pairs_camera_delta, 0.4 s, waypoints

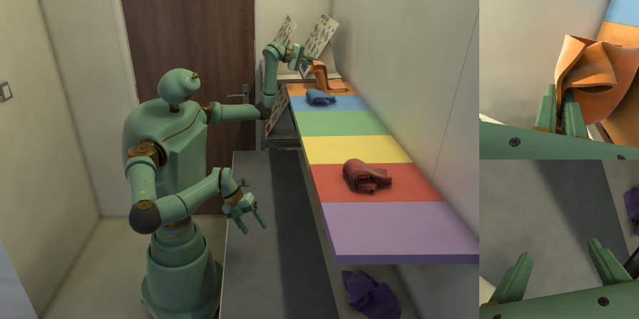R 50 235 1213, 52 81 25, 78 -34 -52, 70. L 353 -455 1630, 97 17 15, -22 86 46, 8. Base. Camera 1767, -3 -87 -49

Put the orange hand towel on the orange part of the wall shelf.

R: position x=+0 y=+0 z=+0 rotation rx=-0.1 ry=-0.2 rz=+0.2 | L: position x=-24 y=+25 z=+14 rotation rx=+0.1 ry=-0.2 rz=+0.4 grip=-2 | base forward=+0 left=+0 turn_left=+0.0
